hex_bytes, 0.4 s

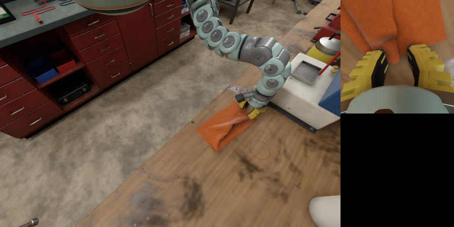R 328 502 326, 0 100 -1, -36 1 93, 30. Camera 522, 0 85 52, 100 0 0

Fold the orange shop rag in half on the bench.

81176173D76581A680C9E
